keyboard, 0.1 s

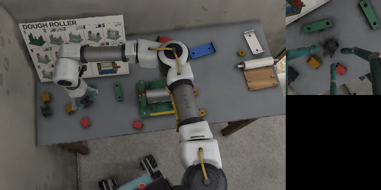R -257 1101 344, 0 100 0, 63 0 -77, 52, tips 0 -45 200, 23 13 200, -22 13 200. Base. Camera 1179, 0 95 31, 100 0 0

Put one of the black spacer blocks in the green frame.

> f5 x1
